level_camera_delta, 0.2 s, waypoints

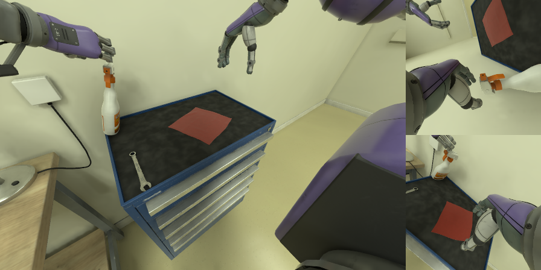R 95 102 438, 0 100 0, -71 0 70, 83, tips 15 -2 124, 21 97 126, 4 95 125, -12 95 122. L -320 82 457, -35 38 86, -94 -12 -33, 46, tips 15 -16 124, 21 -78 125, 4 -78 126, -12 -77 122. Camera 371, 0 65 76, 100 0 0

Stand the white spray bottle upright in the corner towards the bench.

R463536513501487501494t500505500i500496500m500499500r500499500 L505491490499500500499t501500500i500500500m500500500r500500500
